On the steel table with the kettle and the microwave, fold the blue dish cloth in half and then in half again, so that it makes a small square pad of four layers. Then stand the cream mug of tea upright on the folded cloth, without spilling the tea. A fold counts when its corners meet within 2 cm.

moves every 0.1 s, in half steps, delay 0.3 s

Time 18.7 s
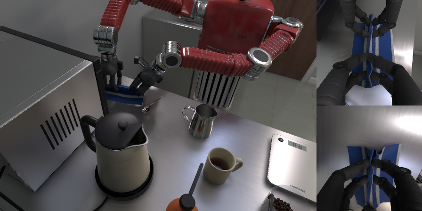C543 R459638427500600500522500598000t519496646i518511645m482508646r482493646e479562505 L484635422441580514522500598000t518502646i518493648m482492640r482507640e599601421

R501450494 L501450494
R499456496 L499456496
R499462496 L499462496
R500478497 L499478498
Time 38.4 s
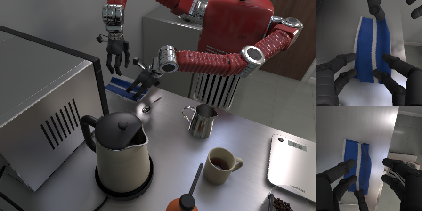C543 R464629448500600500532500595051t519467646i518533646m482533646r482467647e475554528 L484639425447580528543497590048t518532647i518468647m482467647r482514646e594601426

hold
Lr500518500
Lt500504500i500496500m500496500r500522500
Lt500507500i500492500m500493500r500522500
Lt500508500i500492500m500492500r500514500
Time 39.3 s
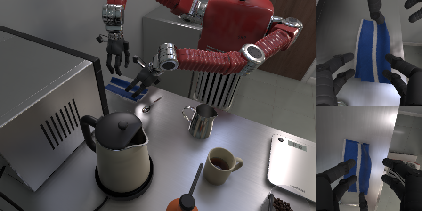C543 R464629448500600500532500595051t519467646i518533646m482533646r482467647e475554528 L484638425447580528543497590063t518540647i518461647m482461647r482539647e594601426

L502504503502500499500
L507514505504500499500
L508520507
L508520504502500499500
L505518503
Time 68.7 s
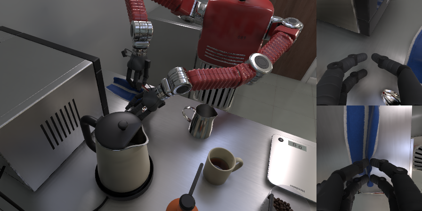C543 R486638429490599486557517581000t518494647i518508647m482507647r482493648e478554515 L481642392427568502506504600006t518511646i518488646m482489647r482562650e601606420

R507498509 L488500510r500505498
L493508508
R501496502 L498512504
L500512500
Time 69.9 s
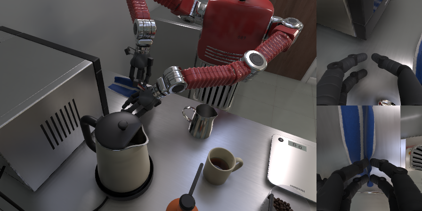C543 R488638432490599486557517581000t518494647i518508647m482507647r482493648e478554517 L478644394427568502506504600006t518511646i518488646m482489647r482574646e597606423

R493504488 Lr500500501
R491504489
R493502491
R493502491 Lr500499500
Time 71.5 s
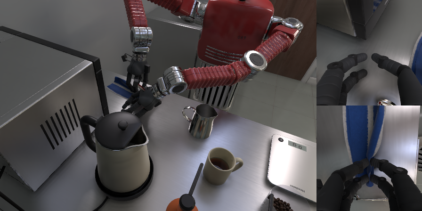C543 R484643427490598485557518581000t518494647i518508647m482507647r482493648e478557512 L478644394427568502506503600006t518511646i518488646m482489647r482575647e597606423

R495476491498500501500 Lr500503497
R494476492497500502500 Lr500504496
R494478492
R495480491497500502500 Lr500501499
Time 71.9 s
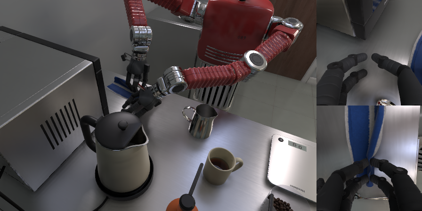C543 R483640426490598485557518580000t518494647i518508647m482507647r482493648e479556512 L478644394427568502506503600006t518511646i518488646m482489647r482574647e597606423

R495482491 Lr500499502
R495482491497500502500 Lr500493505
R493482491497500502500 Lm500499500
R493484491497500502500 Lr500491505
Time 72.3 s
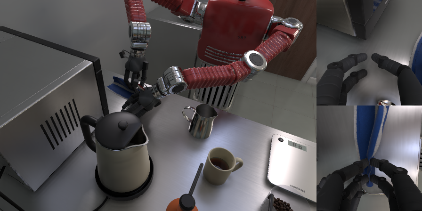C543 R482636424488598483556520580000t518494647i518508647m482507647r482493648e480554511 L478644394427568502506504600006t518511646i518488646m482489647r482577644e597606423

R494484489497500502500 Lr500490504
R495484491497500502500 Lr500489504
R496488495 Lr500493502
Lm500501500r500498500
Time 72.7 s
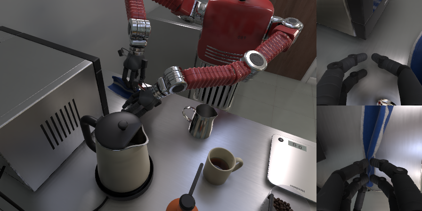C543 R480633421487597481556523580000t518494647i518508647m482507647r482493648e480554511 L478644394427568503507503600006t518511646i518488646m482488647r482575647e597606423

Lr500503497
Lr500505496
Lr500503497
hold
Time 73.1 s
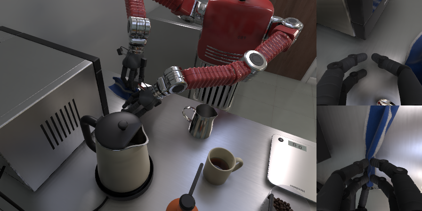C543 R480632420486597481556524579000t518494647i518508647m482507647r482493648e481553511 L478644394427568503506503600006t518511646i518488646m482488647r482574647e597606423

Lr500499501
Lm500499500r500494504
R501500502 Lr500492505
R502506503e494508502 Lr500492505
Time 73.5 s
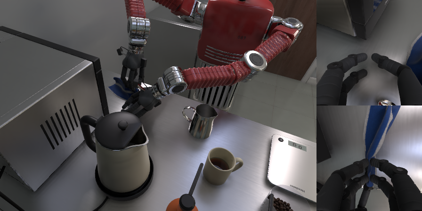C543 R480632420486597481556524579000t518494647i518508647m482507647r482493648e481553511 L478644394427568502506504600006t518511646i518488646m482489647r482577644e597606423

R501512504 Lr500491505
R503514507 Lr500490504
R506514508502500499500 Lm500501500r500489503
R506514511 Lr500497500
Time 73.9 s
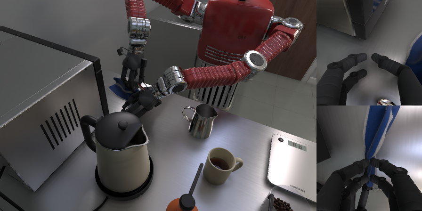C543 R480633421486597480556524579000t518494647i518508647m482507647r482493648e480554511 L478644394427568502506504600006t518511646i518488646m482488647r482575647e597606423

R507514512503500498500 Lr500501498
R508512514 Lr500503497
R510512512503500498500
R507510512 Lr500502499
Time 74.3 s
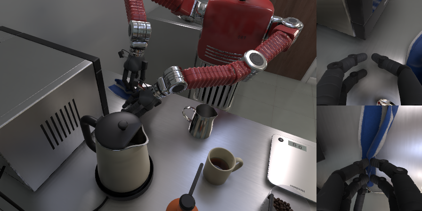C543 R481637423487597482556522580000t518494647i518508647m482507647r482493648e479555511 L478644394427568503506503600006t518511646i518488646m482489647r482573647e597606424

R506510511503500498500 Lr500501500
R506510511 Lr500499502
R506510511503500498500 Lr500494504
R506510511 Lr500492505
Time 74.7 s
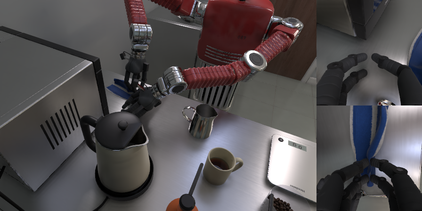C543 R483640425489598484556520580000t518494647i518508647m482507647r482493648e479556511 L478644394427568502506504600006t518511646i518488646m482489647r482575645e597606424

R505508509502500499500
R502506506 Lr500493503
Lr500496501
Lr500504497
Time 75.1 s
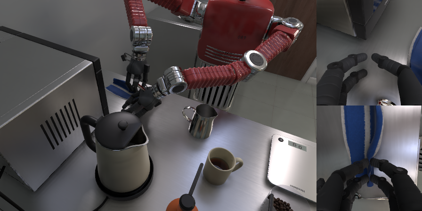C543 R484643427490598485557518580000t518494647i518508647m482507647r482493648e478556512 L478644394427568502506503600006t518511646i518488646m482489647r482574648e597606423

Lr500508495
Lr500507495
R502498503 Lr500506495
R505502506 Lm500499500r500499500
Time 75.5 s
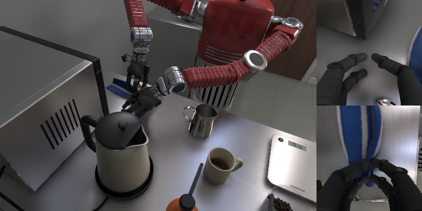C543 R484643427490598486557518581000t518494647i518508647m482507647r482493648e478557512 L478644394427568502506503600006t518511646i518488646m482489647r482576646e597606424

R505506509 Lr500496503
R505508509 Lr500494504
R505508506 Lm500498501r500492504
R504508505 Lm500499501r500488506
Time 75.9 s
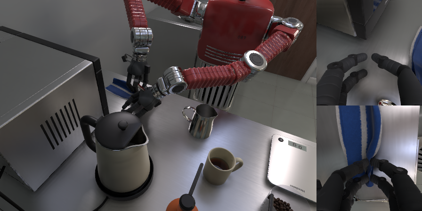C543 R485644428490598486557518581000t518494647i518508647m482507647r482493648e478557512 L478644394427568502506504600006t518511646i518488646m482489646r482579643e597606423

R502510503 Lm500500501r500487506
R501512504m500452459 Lm500501500
R500514503
Ri500451459
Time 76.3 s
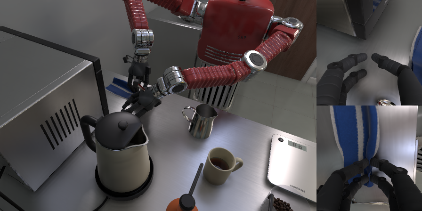C543 R486646429490598485557518580000t518494647i518508647m482507647r482493648e478557512 L478644394427568502506504600006t518511646i518488646m482488647r482576646e597606424

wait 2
R500508503t500534476i500454463m500455463r500545462
R500504503t500516488i500473481m500474481r500526481
R500500503t500488498i500506497m500507497r500493497
R500496503t500474500i500524500m500525500r500475500
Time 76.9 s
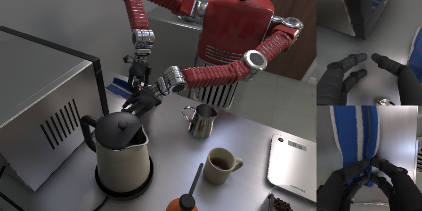C543 R486646429489598485556518580000t518494647i518508647m482507647r482493648e478557512 L478644395427568503506503600006t518511646i518488646m482488647r482572648e597606424

R500492503t500472502i500529501m500529501r500472501
R501492502t500483501i500521501m500521501
R501494502t500496500i500511500m500511500r500492500
R500494500t500501500i500505500r500499500
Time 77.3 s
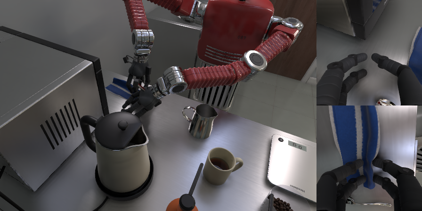C543 R485646429490598485557518580038t518471647i518525646m482525646r482474647e478557512 L478644394427568503507503600006t518511646i518488646m482488647r482573648e597606424

Ri500501500m500502500
R500492500i500499500m500498500r500501500e496508501
R500490500i500498500e497504502
R498486501
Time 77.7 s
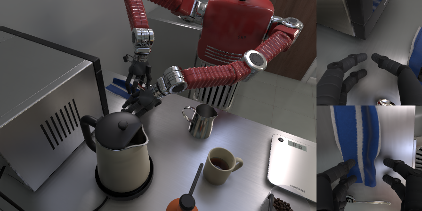C543 R486645429490598486557518580052t518467647i518535646m482536646r482466647e478556512 L478644394427568503507503600006t518511646i518488646m482488647r482573648e597606424

R497476505
R493468508
R491466507
R489464509
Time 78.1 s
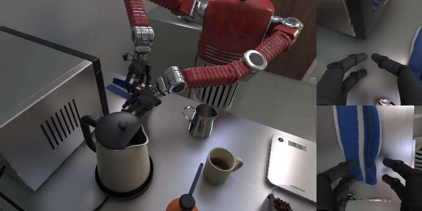C543 R485641429490598485557518581051t518467647i518534646m482534646r482467647e478556514 L478644394427568503507503600006t518511646i518488646m482488647r482572648e597606424

R489466509
R492472506
R495482504
R500492503
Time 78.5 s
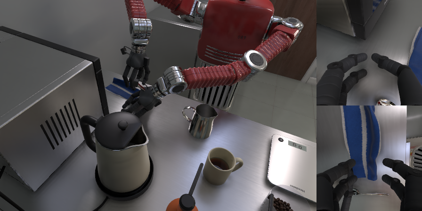C543 R483634431490598485557518580051t518467647i518534646m482534646r482467647e478554517 L478644394427568503507503600006t518511646i518488646m482488647r482572648e597606424

hold
hold
hold
hold
R500498500
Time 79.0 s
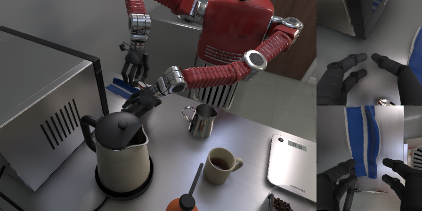C543 R482633431490598486557518580051t518467647i518534646m482534646r482467647e478553518 L478644394427568503507503600006t518511646i518488646m482488647r482572648e597606424

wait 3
L505482496t500514500i500486500m500486500r500448497
R500498500500498500500 L509462493t500518500i500483500m500483499r500444493
R498498501500492500500 L514446492t500518500i500482500m500482499r500463490
R498496501503486500500 L516438495t500513500i500486500m500486500r500502498
R496496501503476500500 L521438494t500511500i500487500m500487500r500518503
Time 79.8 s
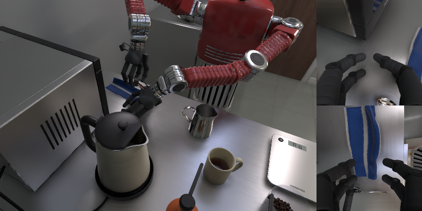C543 R482633431490598486556518581051t518467647i518534646m482534646r482467647e478553518 L479639393427568502506504600034t518526647i518476647m482476647r482524645e599605422

R494496499503468500500 L526442494502498499500t500511500i500488500m500488500r500520503
R491496502504464502500e491516502 L543442493502496499500t500511500i500488500m500488500r500516501
R491494502504464502500e492516499 L558438492503494498500t500511500i500488500m500488500r500513500
R493494501506462501500e493514498 L571438489505492496500t500511500i500489500m500488500r500512500
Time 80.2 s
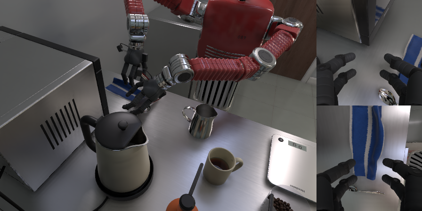C543 R481633431493599486539516591051t518467647i518534646m482534646r482467647e477555518 L484627392427569501505504600065t518541647i518460647m482460647r482539646e603599417

R492494499504462499500 L575438488503492495500t500510500i500489500m500489500r500512500
R492496499503462500500 L578446489503492495500t500510500i500489500m500489500r500511500
R493496501504462502500 L579448483503490495500
R493494501504462502500 L582454478503490495500r500504500
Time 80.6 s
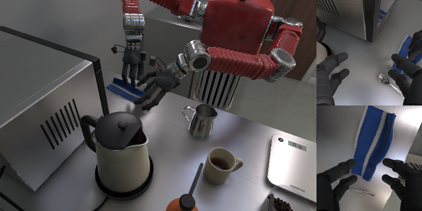C543 R479632431496599488512512598051t518467647i518534646m482534646r482467647e476557518 L499615389429571498499502600093t518555647i518446647m482446647r482554647e617595408

R492494499504464502500 L584460474503490495500
R492496499504464502500 L583466469502490493500
R494496499503462500500 L582470465502490493500
R493496501503462500500 L581474466501490494500
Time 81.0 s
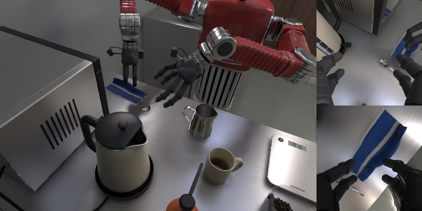C543 R477632430498600491485509598051t518467647i518534646m482534646r482467647e475559517 L517606383432573494491500600103t518560647i518440647m482440647r482560647e631590401

R490496500506462501500e497514493 L578476466501490494500
R492494499506462501500 L563482473501492494500
R492496499504462502500 L543486481502494496500
R492494499504464502500 L521492494
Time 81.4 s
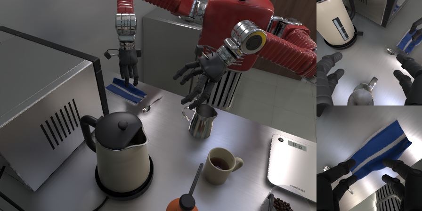C543 R476632430500600494457506590051t518467647i518534646m482534646r482467647e475561516 L534601376436576489484500599103t518560647i518440647m482440647r482560647e644587398

R493494501504462502500
R493496501503464500500
R491496502503464500500
R493496501504466502500
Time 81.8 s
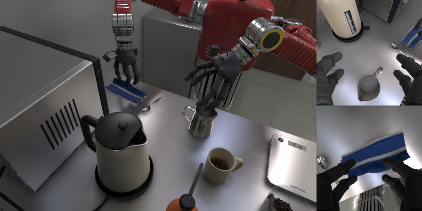C543 R474631430500600496437503578051t518467647i518534646m482534646r482467647e475562513 L538600374437577489482499598103t518560647i518440647m482440647r482560647e648587398

R494494499504470502500
R497496500503478500500
R498496501502488499500
R501498502500494500500
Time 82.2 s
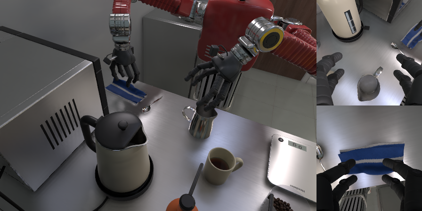C543 R472631430500600499419500558051t518467647i518534646m482534646r482467647e475563512 L537600374437577489482499598103t518560647i518440647m482440647r482560647e648587398

R501496502
hold
hold
R500522500e496514495
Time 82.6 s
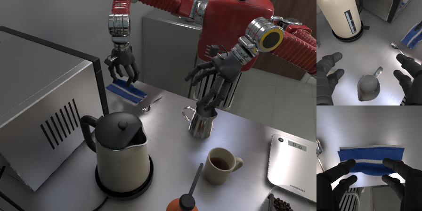C543 R472631430500600500416500554051t518467647i518534646m482534646r482467647e475563511 L537600374437577489482499598103t518560647i518440647m482440647r482560647e648587398

R499546498e493526491
R498560497e493530488
R498556497500502500500e496524488
R500546500e497520490
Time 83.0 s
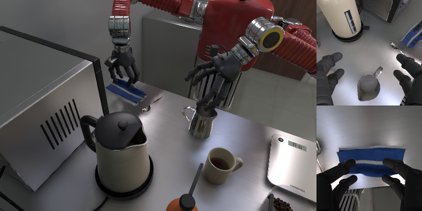C543 R472637429500600500416500555051t518467647i518534646m482534646r482467647e475565511 L537600374437577489482499598103t518560647i518440647m482440647r482560647e648587398

R500530500e496516495
R501522502
R501516502
R500518503
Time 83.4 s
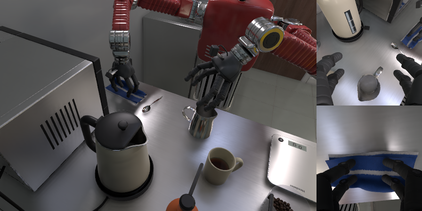C543 R471646429500600500417500555051t518467647i518534646m482534646r482467647e474570509 L537600374437577489482499598103t518560647i518440647m482440647r482560647e648587398

Ri500499501m500499501
hold
hold
Rt500501501r500501501
Rt500505500i500495500m500495500r500504500
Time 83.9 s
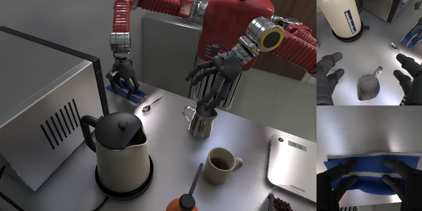C543 R471646428500600500417500555050t518467646i518534646m482534646r482467646e474570509 L538600374437577489482499598103t518560647i518440647m482440647r482560647e648587398

Rr500505500
Rt500505500r500505500
Rt500505500i500496500m500496500r500504500
R498518504503500500500i500496501m500496501r500504501
Rt500504501i500496501r500504501
Rt500504501i500496501m500496501r500504501
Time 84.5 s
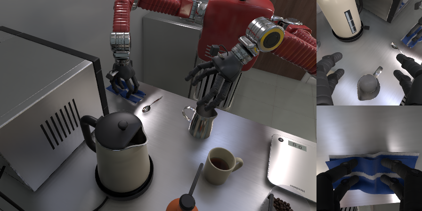C543 R472646428500600499417500555041t518472646i518530646m482530646r482472646e474570509 L538600374437577489482499598103t518560647i518440647m482440647r482560647e648587398

Rt500504500i500496500m500496500r500504500
Rt500505500i500495500m500496500r500505500
Rt500505500m500496500
Ri500496501m500496501r500504501
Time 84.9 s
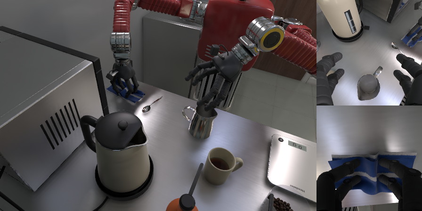C543 R472646428500600499417500555031t518478647i518525646m482525646r482476646e474570508 L538600374437577489482499598103t518560647i518440647m482440647r482560647e648587398

Rt500504501i500497501r500503501
Rt500503501i500496501m500497501r500504501
R499518506t500504500i500496500m500496500r500504500
Rt500504500i500496500m500496500r500504500
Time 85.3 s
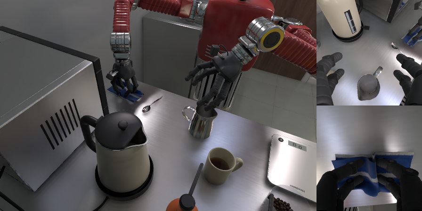C543 R471646428500600499417500555019t518484646i518520646m482520646r482482646e474570508 L538600374437577489482499598103t518560647i518440647m482440647r482560647e648587398

Rt500504501i500496501m500496501r500504501
Rt500503501m500497501r500503501
Rt500503501i500496501m500497501r500504501
Rt500504500i500496500m500496500r500504500
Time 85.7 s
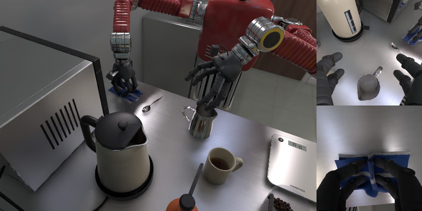C543 R472646428499600499417500555008t518491646i518515646m482516646r482487646e474570508 L538600374437577489482499598103t518560647i518440647m482440647r482560647e648587398

Rt500504500i500495500m500496500r500504500
Rt500499500i500499500m500496500r500504500
Rm500496500r500504500
Rm500495500r500505500
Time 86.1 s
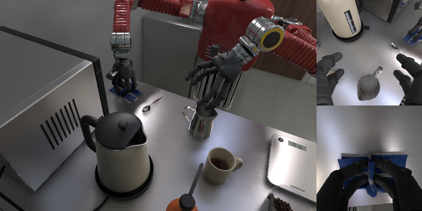C543 R472646428499600499417500555002t518494646i518512647m482512646r482491646e474570508 L538600374437577489482500598103t518560647i518440647m482440647r482560647e648587398

Rt500506498i500490496m500491496r500509496
Rt500519490i500472485m500473485r500528484
Rt500530480i500458470m500459469r500541468
Rt500532477i500455465m500456465r500544463
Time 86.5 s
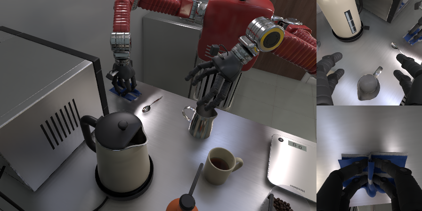C543 R471646428499600500417500555002t518494646i518512646m482510646r482493647e474570508 L538600374437577489482499598103t518560647i518440647m482440647r482560647e648587398

Rr500543464
R498512504
R498510504
R498506504
R499504506
hold
R498504504
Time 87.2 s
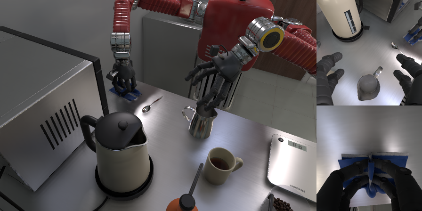C543 R471647428499600500417500555000t518495645i518511645m482509645r482494645e474570508 L537600374437577489482499598103t518560647i518440647m482440647r482560647e648587398

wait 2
R500490503
R500478503
R500468503
R502464503
R501462502
